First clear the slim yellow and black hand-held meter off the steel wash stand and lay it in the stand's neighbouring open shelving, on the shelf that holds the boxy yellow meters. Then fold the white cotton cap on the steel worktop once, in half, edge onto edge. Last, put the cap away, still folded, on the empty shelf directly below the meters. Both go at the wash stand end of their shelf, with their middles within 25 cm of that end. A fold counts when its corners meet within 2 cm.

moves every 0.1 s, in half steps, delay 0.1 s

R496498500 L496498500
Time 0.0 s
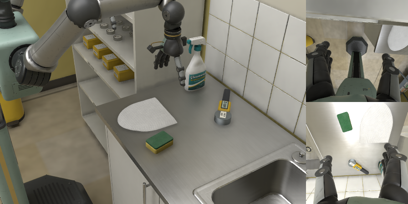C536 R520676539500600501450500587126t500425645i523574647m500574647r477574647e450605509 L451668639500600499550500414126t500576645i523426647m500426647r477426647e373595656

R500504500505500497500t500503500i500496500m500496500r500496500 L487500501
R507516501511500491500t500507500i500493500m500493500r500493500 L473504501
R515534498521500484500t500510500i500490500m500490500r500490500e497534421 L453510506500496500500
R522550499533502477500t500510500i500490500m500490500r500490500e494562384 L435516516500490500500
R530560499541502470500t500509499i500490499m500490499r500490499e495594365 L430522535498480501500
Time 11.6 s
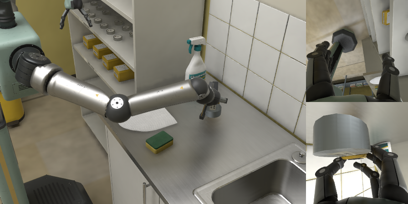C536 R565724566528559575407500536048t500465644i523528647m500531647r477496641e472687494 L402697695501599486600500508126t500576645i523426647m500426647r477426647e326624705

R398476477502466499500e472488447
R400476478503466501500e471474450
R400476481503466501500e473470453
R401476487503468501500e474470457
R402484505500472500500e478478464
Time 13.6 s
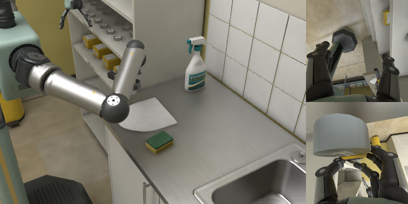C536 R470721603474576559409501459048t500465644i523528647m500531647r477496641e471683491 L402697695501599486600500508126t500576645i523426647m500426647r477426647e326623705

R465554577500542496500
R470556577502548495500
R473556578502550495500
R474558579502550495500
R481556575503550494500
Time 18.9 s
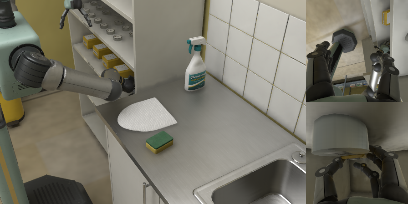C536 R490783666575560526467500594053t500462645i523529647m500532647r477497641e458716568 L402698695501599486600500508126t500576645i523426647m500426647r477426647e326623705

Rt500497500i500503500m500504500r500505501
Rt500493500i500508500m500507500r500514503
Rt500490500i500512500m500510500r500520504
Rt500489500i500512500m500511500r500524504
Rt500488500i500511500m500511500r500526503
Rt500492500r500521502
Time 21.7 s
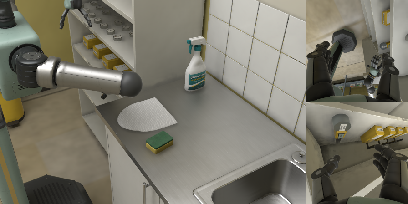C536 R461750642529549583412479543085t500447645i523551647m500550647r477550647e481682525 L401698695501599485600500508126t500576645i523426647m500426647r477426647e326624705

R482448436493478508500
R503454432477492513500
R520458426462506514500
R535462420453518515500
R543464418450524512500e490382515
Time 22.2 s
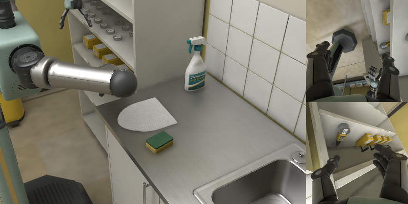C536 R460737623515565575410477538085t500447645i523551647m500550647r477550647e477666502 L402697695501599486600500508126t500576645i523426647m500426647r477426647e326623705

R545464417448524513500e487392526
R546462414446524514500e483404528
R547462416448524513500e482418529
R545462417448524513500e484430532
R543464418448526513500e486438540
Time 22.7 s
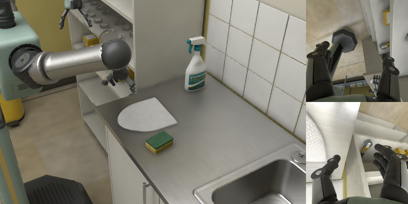C536 R472729599517592534424491564085t500447645i523551647m500550647r477550647e473640505 L402698695501599486600500508126t500576645i523426647m500426647r477426647e326623705

R542468419449526508500e485436550
R538478421454526501500e487448551
R535486420456528495500e489454557
R531494421457528490500e484452564
R528498424460528486500e480454571
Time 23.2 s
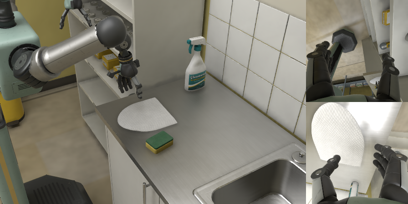C536 R482723577518598489442519579085t500447645i523551647m500550647r477550647e469626515 L402697695501599486600500508126t500576645i523426647m500426647r477426647e326623705

R526498432466524485500e478458570
R519498452475518489500e482470558
R513498470484512493500e492488539
R505500484
R501500493497500499500
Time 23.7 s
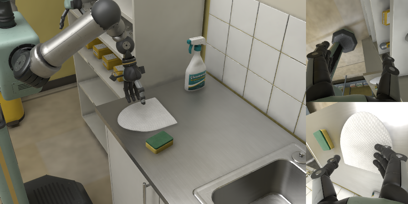C536 R488723563523590463459543580085t500447645i523551647m500550647r477550647e464617529 L402698695501599486600500508126t500576645i523426647m500426647r477426647e326623705

hold
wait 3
R497500499
hold
hold
R499508498
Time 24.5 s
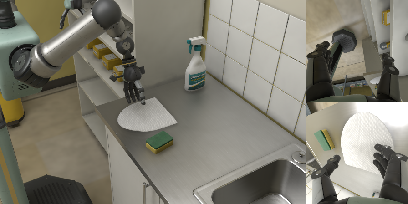C536 R488723563523590462459544580085t500447645i523551647m500550647r477550647e464617530 L402697695501599486600500508126t500576645i523426647m500426647r477426647e326623705

R499516498
R498526497
R500532496502502499500
R498530497
R499520498
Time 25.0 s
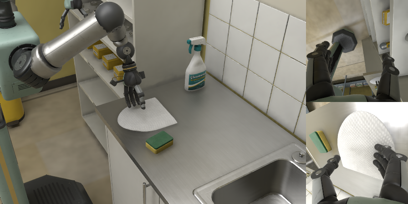C536 R488730563523590463460544580085t500447645i523551647m500550647r477550647e467620531 L402698695501599486600500508126t500576645i523426647m500426647r477426647e326623705

R499510498
hold
hold
hold
R499504498
R499508498
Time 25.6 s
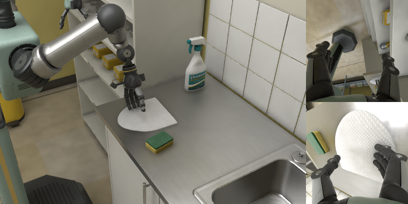C536 R488732563523590463460544580085t500447645i523551647m500550647r477550647e468622532 L402697695501599486600500508126t500576645i523426647m500426647r477426647e326623705

R498510497
R498510497
R498512497
R499498498m500501500r500501500
Ri500502500
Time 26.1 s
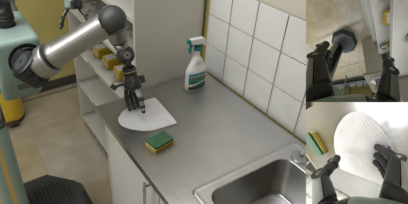C536 R488734563523590463460543581084t500447645i523549647m500549647r477549647e469623532 L401697695501599486600500508126t500576645i523426647m500426647r477426647e326623705

R500500496m500502500
hold
hold
hold
R496500500
R492502502497498499500i500501499r500501499
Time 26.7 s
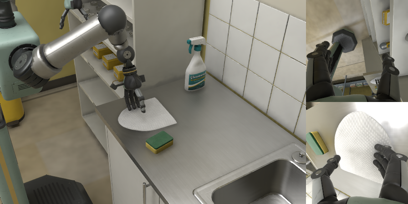C536 R488733563523590463460543581086t500447645i523551647m500551647r477551647e468623532 L402697695501599486600500508126t500576645i523426647m500426647r477426647e326623705

R484502509i500502499
R477502516500496500500
R471502521m500502500r500502500
R465502524500496500500
R464502525500494500500i500503500
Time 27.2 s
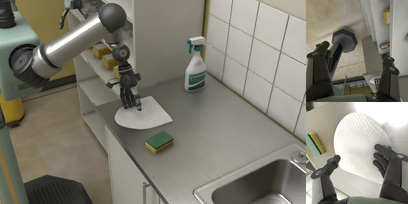C536 R483733567524590463458544579085t500447645i523550646m500550647r477550646e468623536 L402697695501599486600500508126t500576645i523426647m500426647r477426647e326623705

R463502528500494500500m500503500
R463502528500496500500r500502501
R462502526501496502500i500503501
R462504526499494503500r500503500
R467502523498494501500
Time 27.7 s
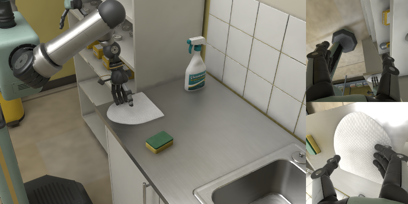C536 R473734575526590464454544577085t500447645i523551647m500550647r477550647e467622544 L402698695501599486600500508126t500576645i523426647m500426647r477426647e326623705

R472502520500496500500m500504499
R478504515i500504500
R486504508500498500500
hold
Rm500503500
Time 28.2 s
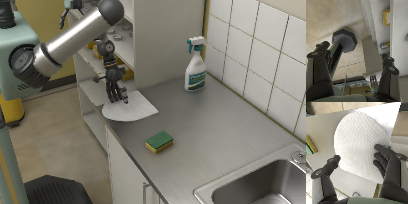C536 R468734579527590465452544576086t500447645i523550647m500551646r477551647e465623550 L401698695501599486600500508126t500576645i523426647m500426647r477426647e326623705

hold
Rr500503500
hold
Rm500503501
Ri500505499
hold
Rr500503499
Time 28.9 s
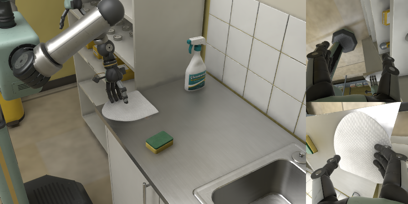C536 R468734579527590465452544576086t500447645i523551647m500551647r477551647e465622550 L401697695501599486600500508126t500576645i523426647m500426647r477426647e326623705

hold
hold
R499496498r500503500e492492507
R497488499e484480509
R499484507e478474515
R503482521i500499500m500501499r500499500e479480519
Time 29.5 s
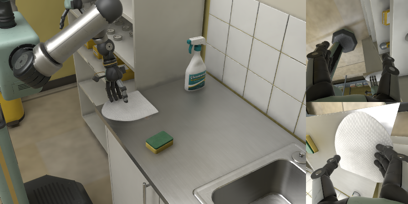C536 R468732579527590465452544576088t500448645i523554646m500553647r477553646e464620550 L402697695501599486600500508126t500576645i523426647m500426647r477426647e326623705

R505486541502500496500i500497501m500498500e484494532
R506494556m500498500r500498501
R508500562502500495500m500498500r500498500
R508504562503498494500
R503514554i500499500r500499500
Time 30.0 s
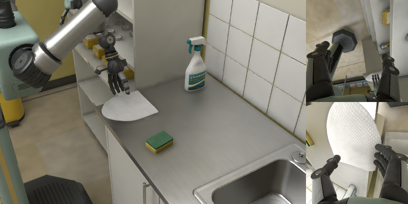C536 R469730593530589466453545576086t500447645i523552647m500552647r477551647e459619560 L402698695501599486600500508126t500576645i523426647m500426647r477426647e326623705

R498528538503500498500
R498544517
R500550500e508534526
R506540485e509524511
R511524475
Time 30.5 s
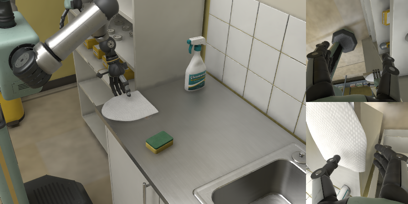C536 R470740600531589467454544577086t500447645i523551647m500551647r477551647e459626570 L402697695501599486600500508126t500576645i523426647m500426647r477426647e326623705

R515512469
R515502466
R512498473
R508498482
R503500489
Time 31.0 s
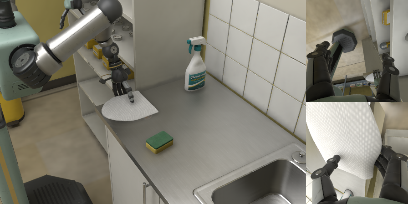C536 R474743593531590468453544577086t500447645i523551647m500551647r477551647e462627565 L402697695501599486600500508126t500576645i523426647m500426647r477426647e326623705

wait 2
R501498497
Rt500501500i500499500m500499500r500498500
R499496498t500504500i500496500m500495500r500495500
R497494499
R497492502t500504500i500496500m500495500r500495500
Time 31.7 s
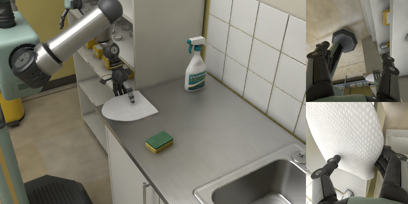C536 R474742593531589468453544577082t500449645i523549647m500549647r477548647e463627564 L402697695501599486600500508126t500576645i523426647m500426647r477426647e326623705

R497490502t500503500i500496500m500495500r500495500
R497490502i500496500m500495500r500495500
R497492502t500503500i500495500m500495500r500495500
R498492501t500503500i500495500m500495500r500495500
R498490501t500504500i500495500m500495500r500495500
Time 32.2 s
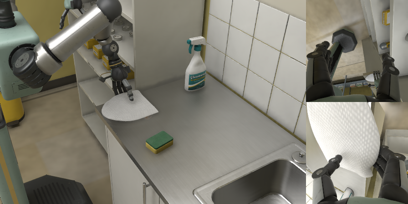C536 R473740594531590468453544577072t500452645i523544647m500542647r477542647e462626564 L402698695501599486600500508126t500576645i523426647m500426647r477426647e326623705

R497490502i500495500m500495500r500495500
R496490500t500504500i500495500m500495500r500495500
R497490499t500504500i500495500m500495500r500495500
R498490501t500505500i500495500m500495500r500495500
R497490502t500505500i500495500m500495500r500495500
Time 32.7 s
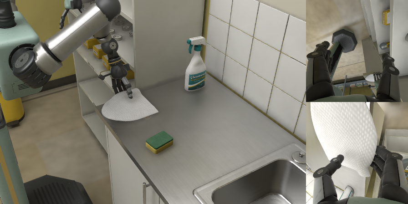C536 R473738595531589468454544577060t500457645i523537647m500535647r477535647e461624564 L401698695501599486600500508126t500576645i523426647m500426647r477426647e326623705

R497492502t500505500i500495500m500495500r500495500
R497494502t500505500i500495500m500495500r500495500
R497496502t500505500i500495500m500495500r500495500
Rt500505500i500494500m500495500r500495500
R497500499t500505500i500494500m500495500r500495500
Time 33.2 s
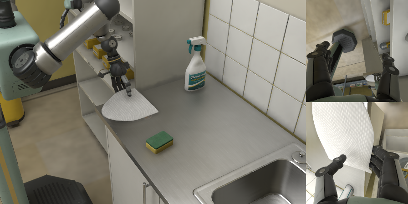C536 R472736596531589468454544577046t500464645i523530647m500528647r477528647e460624565 L402698695501599486600500508126t500576645i523426647m500426647r477426647e326623705

R496502500t500505500i500494500m500495500r500495500
R497502502t500505500i500494500m500495500r500495500
R498500501t500505500i500494500m500495500r500495500
R497500499t500506500i500494500m500495500r500495500
R497500499t500506500i500494500m500495500r500495500
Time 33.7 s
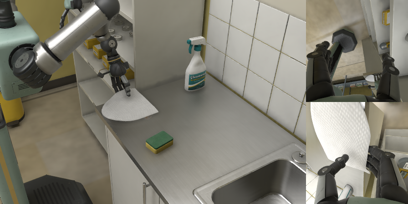C536 R471737597531589468453544577033t500470645i523521647m500521647r477521647e460624566 L402698695501599486600500508126t500576645i523426647m500426647r477426647e326623705

R498500501t500506500i500494500m500495500r500495500
R497500502t500506500i500494500m500495500r500495500
Rt500506500i500494500m500495500r500495500
R497500499t500506500i500494500m500495500r500495500
R498500501t500506500i500494500m500494500r500494500
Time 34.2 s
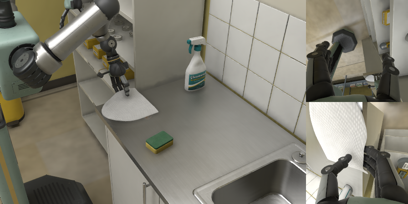C536 R471737598531589468453544577017t500479645i523513647m500514647r477514647e460624566 L402698695501599486600500508126t500576645i523426647m500426647r477426647e326623705

R498500501t500506500i500494500m500494500r500494500
R498500501t500506500i500493500m500494500r500494500
R496500500t500506500i500493500m500494500r500494500
R496500500t500506499i500493499m500494499r500494499
R497500499t500507499m500493499r500494499
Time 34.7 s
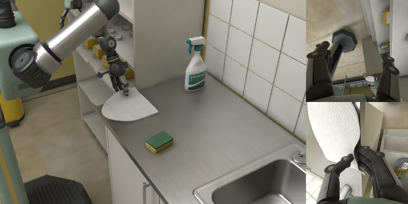C536 R470738599531590468454544577006t500484646i523504648m500508648r477506647e460625567 L402698695501599486600500508126t500576645i523426647m500426647r477426647e326623705

R498500501t500505498m500496498r500499499
R498500501t500508497i500496498m500494497r500498499e493500511
R497500499t500510496i500495498m500493497r500498499
hold
hold
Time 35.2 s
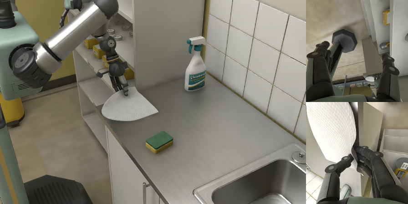C536 R470738600531589468454544577005t500485646i523501647m500508648r477502646e459625568 L401698695501599486600500508126t500576645i523426647m500426647r477426647e326623705

hold
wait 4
R502492495503500501500
R502482492506500503500
R503468489514500508500
R504460486518500511500
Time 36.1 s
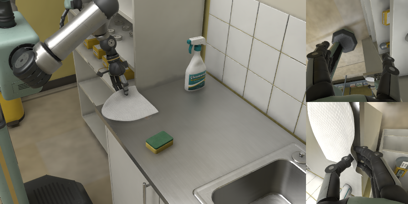C536 R470736599530590470453542578005t500485646i523501647m500508648r477502646e459623565 L402698695501599486600500508126t500576645i523426647m500426647r477426647e326623705

R508456482521500513500
R512456477524500514500
R516458471528500517500
R519460464530500517500e521514357
R520466459533500518500e521540346
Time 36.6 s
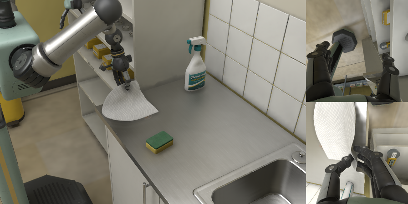C536 R473725594518598490449518584005t500485646i523501647m500508648r477502646e465618537 L402698695501599485600500508126t500576645i523426647m500426647r477426647e326623705

R524472457535500522500e512556346
R526480456538500522500e503576347
R524486457537500521500e493584362
R517492465528500517500
R512494477519502512500
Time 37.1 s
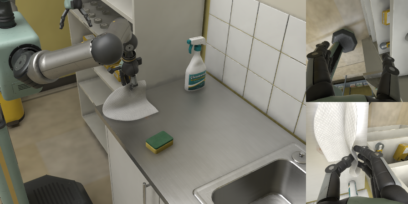C536 R479719584498597523449480583005t500486646i523501647m500509649r477502646e467634495 L402697695501599486600500508126t500576645i523426647m500426647r477426647e326624705

R504496491508500507500
R499498498503500501500
hold
hold
R499498498
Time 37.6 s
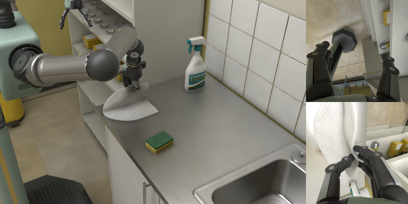C536 R481718581493595531451469581005t500486645i523501647m500509649r477501646e465640487 L402698695501599486600500508126t500576645i523426647m500426647r477426647e326623705

hold
hold
R498498501
hold
hold
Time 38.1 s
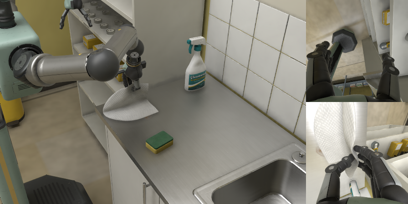C536 R481718581493595531451469581005t500486645i523501647m500509649r477501646e465640487 L402697695501599486600500508126t500576645i523426647m500426647r477426647e326623705

hold
hold
hold
hold
hold
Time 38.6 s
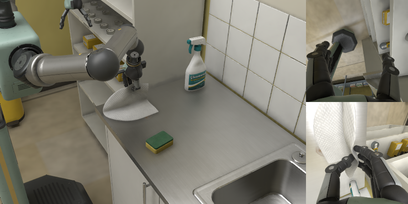C536 R481718581493595531451469581005t500486645i523501647m500509649r477501646e465640487 L402697695501599486600500508126t500576645i523426647m500426647r477426647e326623705

hold
hold
R499498498501500502500
R502500492507498505500
R506502485516496507500
